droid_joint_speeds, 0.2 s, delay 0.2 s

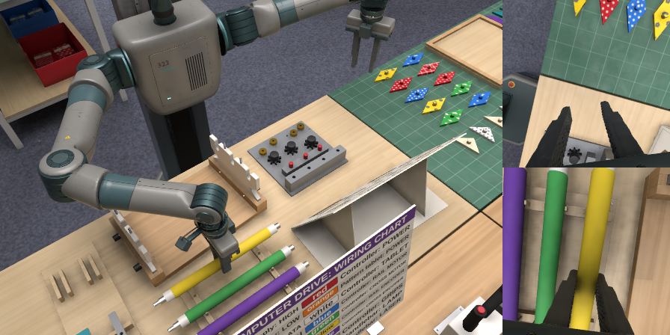R joints 98 28 -97 80 -82 88 136, 700 -171 910, 0 0 -100, -100 -9 0, 27. L joints 117 83 -85 118 109 -116 -21, 397 499 1059, 0 0 -100, 87 50 0, 45. Torso joints 610. Base. Camera 1224 -318 1902, -58 28 -76, 49 87 -6

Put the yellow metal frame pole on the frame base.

[0.19, 0.00, 0.05, -0.01, 0.13, 0.17, -0.04, 1.00, -0.01, 0.01, -0.01, 0.01, -0.01, 0.02, 0.00, 0.65, 0.008, 0.000, 0.000, 0.00]
